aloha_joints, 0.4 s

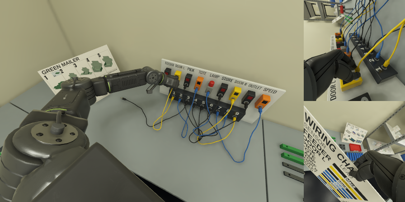R joints 5 126 -26 41 137 -81 -21, 288 -726 1403, -16 11 -98, 83 -52 -19, 0, tips 13 33 104, 18 43 105, 3 43 104, -10 40 102, -23 42 91. L joints 47 55 -59 84 81 -26 -77, 640 288 1029, 71 18 -68, -25 97 0, 3, tips 12 -27 104, 14 -48 106, 6 -38 52, -9 -35 47, -18 -35 43. Torso joints 872. Base. Head 37 49. Camera 115 45 1539, 52 40 -75, 60 -80 0
[0.820, 0.958, -1.023, 1.471, 1.419, -0.450, -1.351, 0.04, 0.012, -0.027, 0.104, 0.014, -0.048, 0.106, 0.006, -0.038, 0.052, -0.009, -0.035, 0.047, -0.018, -0.035, 0.043, 0.088, 2.196, -0.450, 0.712, 2.398, -1.416, -0.371, 0.00, 0.013, 0.033, 0.104, 0.018, 0.043, 0.105, 0.003, 0.043, 0.104, -0.010, 0.040, 0.102, -0.023, 0.042, 0.091, 0.872, 0.000, 0.000, 0.000, 0.649, 0.850]

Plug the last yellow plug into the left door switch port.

[0.833, 0.930, -1.015, 1.419, 1.456, -0.458, -1.400, 0.00, 0.014, -0.043, 0.099, 0.016, -0.032, 0.099, 0.006, -0.038, 0.052, -0.009, -0.036, 0.046, -0.018, -0.035, 0.043, 0.087, 2.197, -0.449, 0.712, 2.399, -1.417, -0.370, 0.00, 0.014, 0.064, 0.087, 0.015, 0.021, 0.092, 0.004, 0.038, 0.101, -0.009, 0.033, 0.099, -0.023, 0.042, 0.091, 0.872, 0.000, 0.000, 0.000, 0.649, 0.850]
